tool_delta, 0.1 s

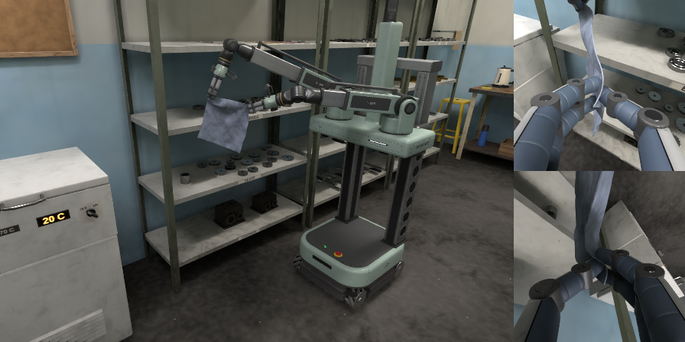R -210 300 1654, -37 92 -13, 6 -11 -99, 0, tips 0 -5 146, 12 3 148, -12 4 147. L -25 353 1620, -86 35 37, 39 -1 92, 0, tips 0 6 147, 12 -6 148, -12 -6 148. Camera 1442, 1 38 92, 100 -2 0

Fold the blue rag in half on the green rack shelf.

R499493522500500505500t500513493i500487494m500490495 L516504499510482496501t500484492i500513494m500513494
